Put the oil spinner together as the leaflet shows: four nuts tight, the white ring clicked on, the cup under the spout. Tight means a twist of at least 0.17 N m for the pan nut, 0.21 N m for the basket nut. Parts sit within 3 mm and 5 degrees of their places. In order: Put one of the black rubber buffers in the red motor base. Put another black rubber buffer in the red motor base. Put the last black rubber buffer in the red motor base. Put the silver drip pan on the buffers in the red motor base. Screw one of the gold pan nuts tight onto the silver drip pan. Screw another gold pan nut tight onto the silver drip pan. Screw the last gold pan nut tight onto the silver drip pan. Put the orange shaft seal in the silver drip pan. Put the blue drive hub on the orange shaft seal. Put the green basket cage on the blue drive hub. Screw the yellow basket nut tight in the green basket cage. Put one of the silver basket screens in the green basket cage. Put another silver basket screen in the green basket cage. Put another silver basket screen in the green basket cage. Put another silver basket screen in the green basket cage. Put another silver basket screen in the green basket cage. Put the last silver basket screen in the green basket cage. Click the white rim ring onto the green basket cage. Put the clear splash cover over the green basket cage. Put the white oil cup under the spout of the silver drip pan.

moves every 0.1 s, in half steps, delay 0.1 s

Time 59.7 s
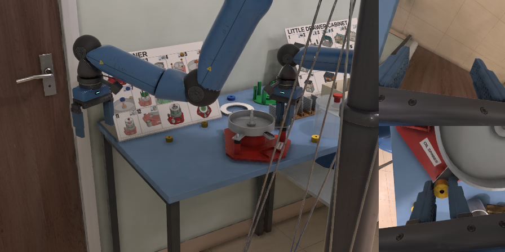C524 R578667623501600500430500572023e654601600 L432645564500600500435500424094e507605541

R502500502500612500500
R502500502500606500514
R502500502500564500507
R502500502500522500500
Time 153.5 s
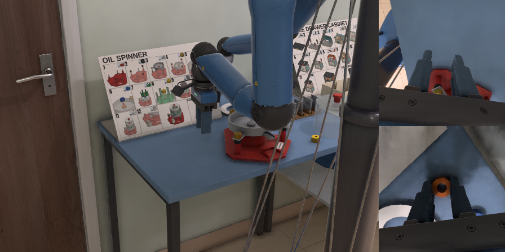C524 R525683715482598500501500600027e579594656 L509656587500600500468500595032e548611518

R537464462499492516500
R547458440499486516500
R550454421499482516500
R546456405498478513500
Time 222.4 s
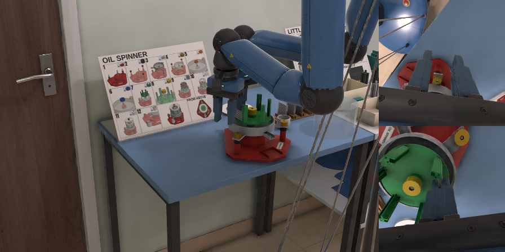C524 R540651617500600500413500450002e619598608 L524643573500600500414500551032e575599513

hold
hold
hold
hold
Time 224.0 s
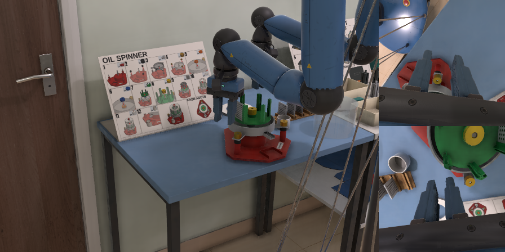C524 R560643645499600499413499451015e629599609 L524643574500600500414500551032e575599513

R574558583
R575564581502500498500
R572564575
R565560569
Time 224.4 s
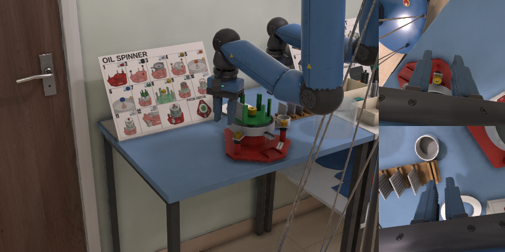C524 R576656663500600499413499451015e633600608 L524643573500600500414500551032e575599513

R551548553
R533532534
R518518519
hold
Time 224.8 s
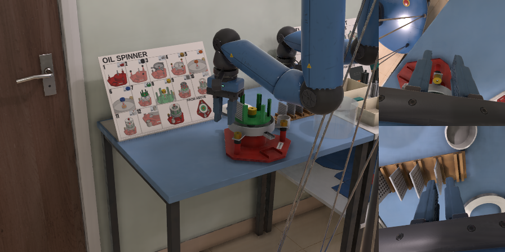C524 R585666673500600499413499451015e633600609 L524643574500600500414500551032e575599513

hold
hold
R500510500
R500520500
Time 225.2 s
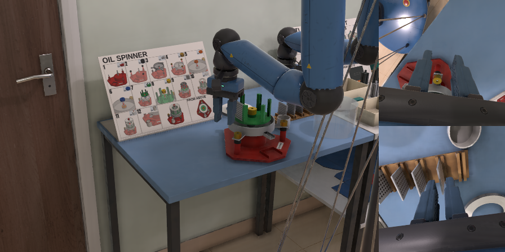C524 R586666673500600500413500451015e633600609 L524643573500600500414500551032e575599513

R500528500
R500532500
R500530500
R500522500
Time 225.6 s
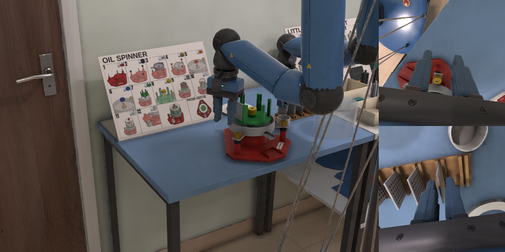C524 R586673673500600500413500451015e633600610 L524643573500600500414500551032e575599513

R500512500
hold
hold
R500498498500502500485
hold
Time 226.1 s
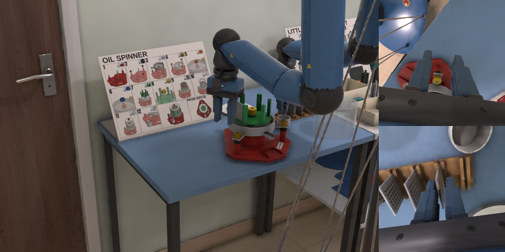C524 R586675673500600500413500451015e632600611 L524643573500600500414500551032e575599513

hold
hold
hold
hold
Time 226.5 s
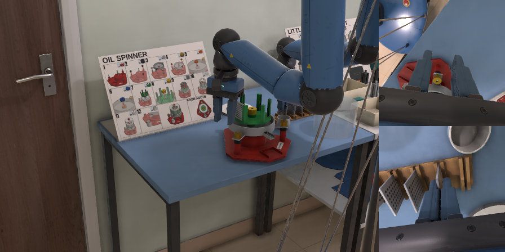C524 R586675673500600500412500452003e632600610 L524643573500600500414500551032e575599513

hold
hold
R500484500
R498466498500498500500
R490446490502486502500
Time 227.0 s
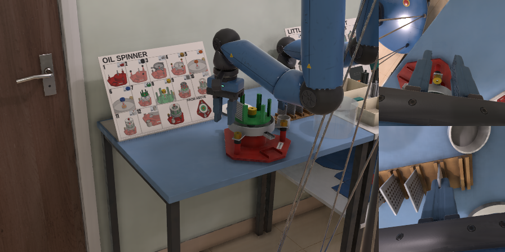C524 R586674673500600500412500452002e633600610 L524643573500600500414500551032e575599513

R478430480504472501500
R458416463505452503500
R442408446505432505500
R433412438504420507500
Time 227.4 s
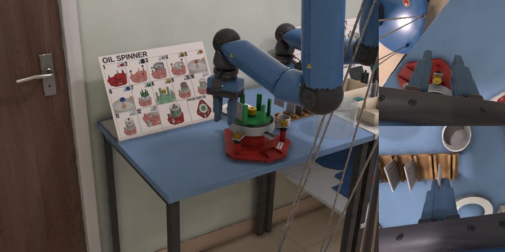C524 R579656667497600503429501429002e635600606 L524643573500600500414500551032e575599513

R428420435502414508500
R428432433501412506500
R428442433501412504500
R429452432498412502500
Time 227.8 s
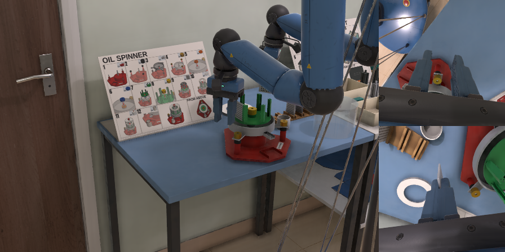C524 R565641655491600503478501402002e634600607 L524643573500600500414500551032e575599513

R431462432498412500500
R434476436499412496500
R439486439503412493500
R444498446505420493500
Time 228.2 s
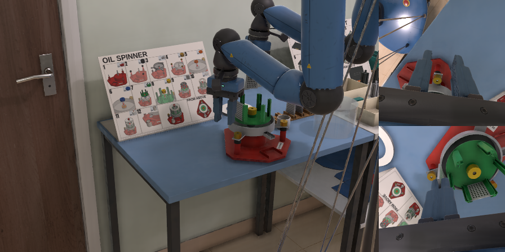C524 R551633640492600497543500410002e624599611 L524643574500600500414500551032e575599513

R454506454507430493500
R469508467507450495500
R482506481505470497500
R493504493502486498500
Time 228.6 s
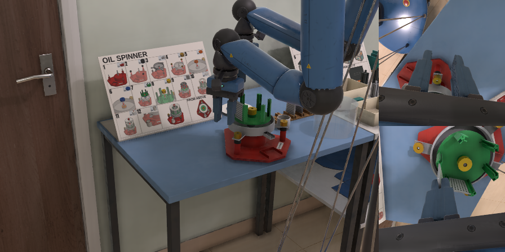C524 R541634630499600499582500443002e615597611 L524643573500600500414500551032e575599513

R498500498500496500500
hold
hold
R500506500
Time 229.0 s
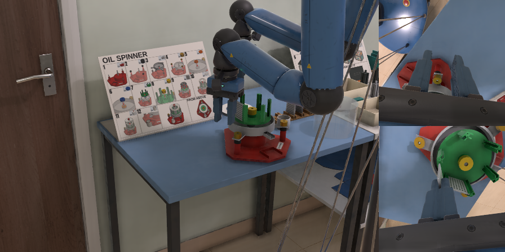C524 R540634629500600500586500449002e614597611 L524643573500600500414500551032e575599513

R502514500500498500500
R502518500
R502522500
R500530500
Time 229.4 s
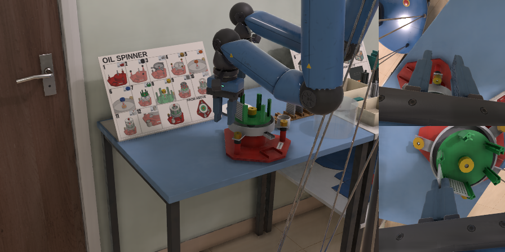C524 R540637629500600500586500449002e615597611 L524643573500600500414500551032e575599513

R500538500
R500542500
R500542500
R500536500
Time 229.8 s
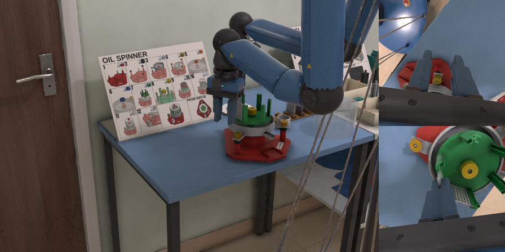C524 R540646629500600500586500449002e617598610 L524643573500600500414500551032e575599513

R500526500
R500514500
hold
hold
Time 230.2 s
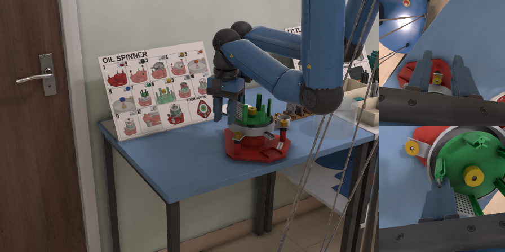C524 R540651629500600500586500449002e617598610 L524643573500600500414500551032e575599513

R500500500500500500514
R500500500500500500509
hold
hold
R500492500
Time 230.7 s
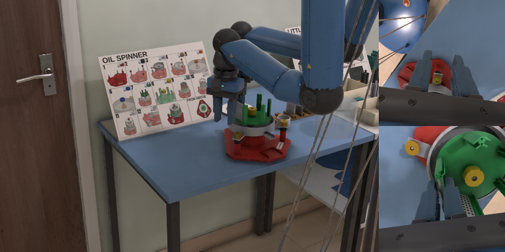C524 R540651629500600500586500449016e617598610 L524643573500600500414500551032e575599513

R500478500
R500464502500502500500
R503456504500504500500
R513460512498514500500
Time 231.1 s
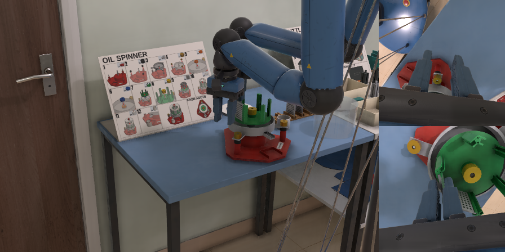C524 R540646630500600500586500449011e617598610 L524643573500600500414500551032e575599513

R526472529498530500500
R542488547498550502504
R557502562496568503500
R569514570497578505500
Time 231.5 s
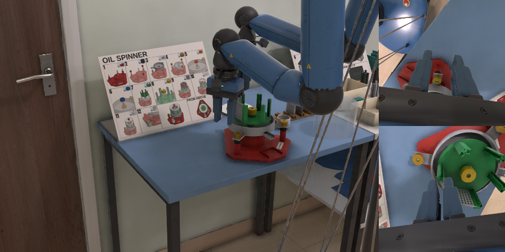C524 R545640636499600499572501431011e620598611 L524643573500600500414500551032e575599513

R573522569497582505500
R572530567499582504500
R574538567501582504500
R574542565501582504500
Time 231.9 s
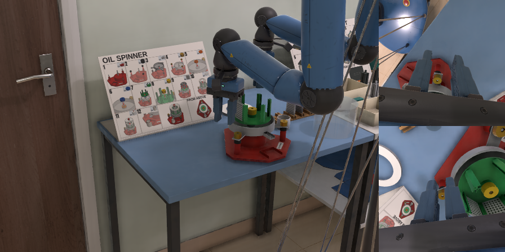C524 R561645651494600498519500402015e630600609 L524643574500600500414500551032e575599513

R576546564501584506500
R576548564503582505500
R578550564505582503500
R575548560505578503500
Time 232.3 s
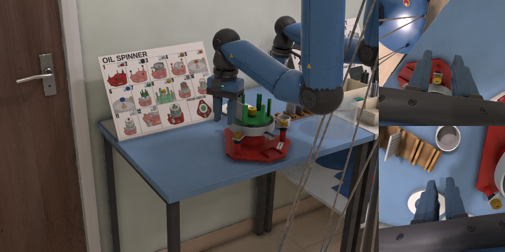C524 R577655665490599503458499409015e637600604 L524643573500600500414500551032e575599513

R568546556504572501500
R554536544504556501500
R536524529504538501500
R520512516502520500500
